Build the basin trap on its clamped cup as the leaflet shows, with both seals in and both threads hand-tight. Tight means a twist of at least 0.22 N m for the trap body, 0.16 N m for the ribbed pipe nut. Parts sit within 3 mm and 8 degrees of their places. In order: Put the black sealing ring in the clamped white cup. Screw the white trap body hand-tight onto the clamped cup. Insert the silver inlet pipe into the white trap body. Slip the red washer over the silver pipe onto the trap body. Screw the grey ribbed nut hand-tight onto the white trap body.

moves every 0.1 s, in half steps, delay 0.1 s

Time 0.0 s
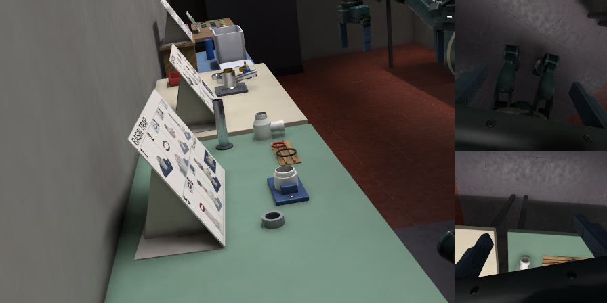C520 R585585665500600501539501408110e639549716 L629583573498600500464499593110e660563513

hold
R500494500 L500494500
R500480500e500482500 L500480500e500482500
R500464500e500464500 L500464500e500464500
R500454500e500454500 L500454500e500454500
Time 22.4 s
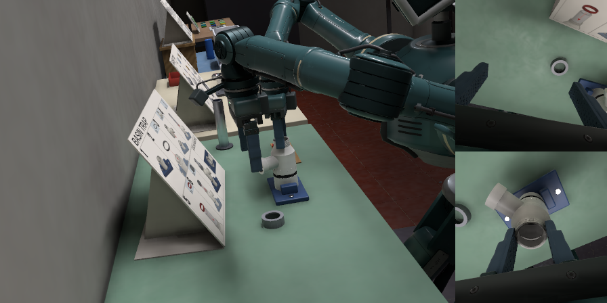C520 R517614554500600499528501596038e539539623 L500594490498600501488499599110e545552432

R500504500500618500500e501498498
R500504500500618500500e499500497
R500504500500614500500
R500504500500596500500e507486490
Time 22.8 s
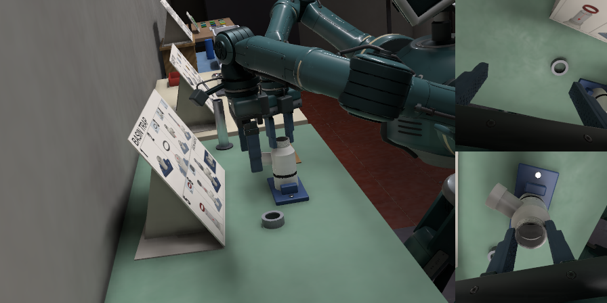C520 R517614553499600500591501543038e540539623 L500594490498600501488499599110e545552432

R500504500500570500500
R500504500500538500500
hold
hold
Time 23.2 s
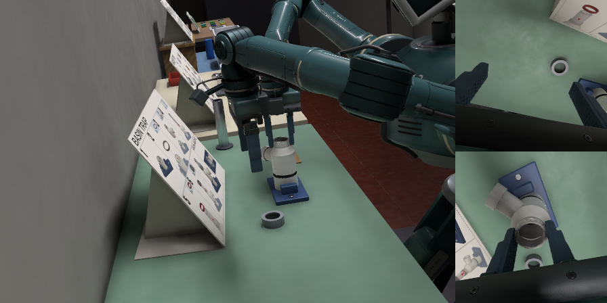C520 R516614553499600500600501491038e541536621 L500594490498600501488499599110e545552432

R500504500500486500514
R500504500500466500513
R500504500500440500500e488520508
R500500500500418500500
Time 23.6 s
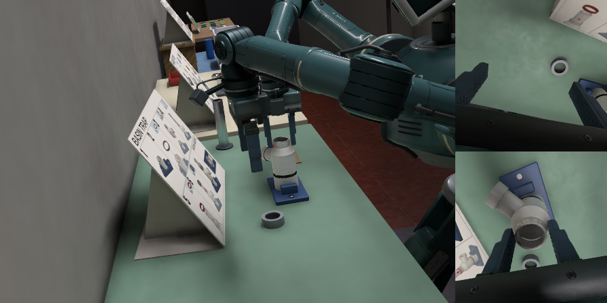C520 R516615553500600500600500502049e541536621 L500594490498600501488499599110e545552432

R500500500500398500500e485528511
R498500499500388500500
R500500500500384500500e485528509
R500498500500384500500
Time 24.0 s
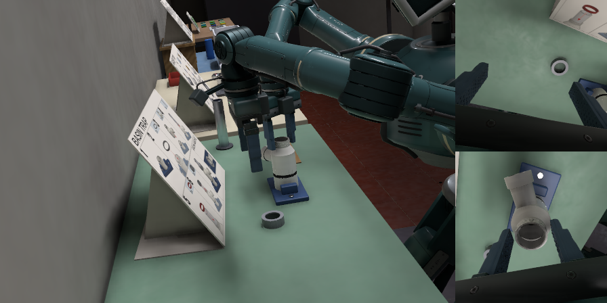C520 R517615553500600500575500566051e538542624 L500594490498600501488499599110e545552432

R500500500500382500500e487528510
R500500500500382500500
R500500500500382500500e488526508
R500498500500384500500
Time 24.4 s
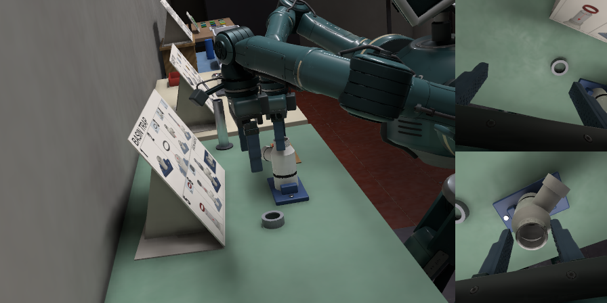C520 R517615555500600500489500599051e535548626 L500594490498600501488499599110e545552432

R502500501500384500500e499504502
R502500501500382500500
R500500500500382500500e501498498
R500502500501382498500
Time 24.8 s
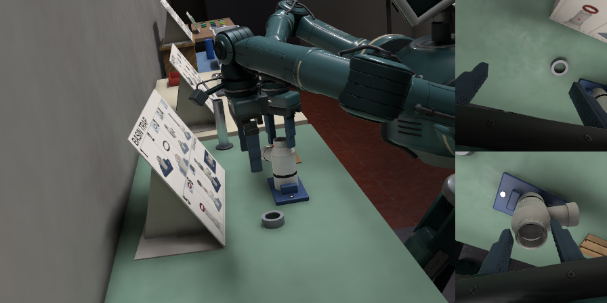C520 R517614555500600500425500566051e534549626 L500594490498600501488499599110e545552432

R500500500501382498500e500500500
R500500500498384499500e502498501
R500498500498382499500
R500500500500384500500e500500500
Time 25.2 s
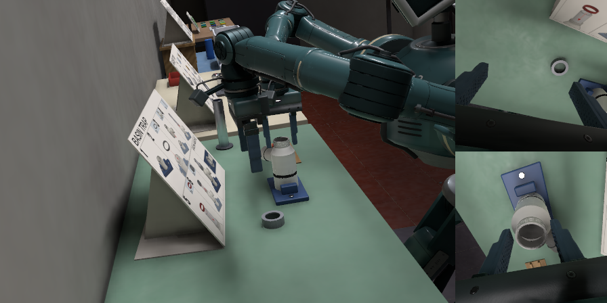C520 R515614555501600500401501486051e534549626 L500594490498600501488499599110e545552432

R500502500500384500500
R500500500500386500500e501498498
R500500500500404500500e503492499
R500498500500430500500
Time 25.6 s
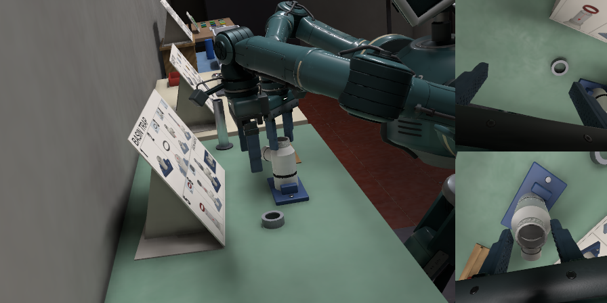C520 R515614555501600501444501417051e534549626 L500594490498600501488499599110e545552432

R500500500500462500500
hold
hold
hold
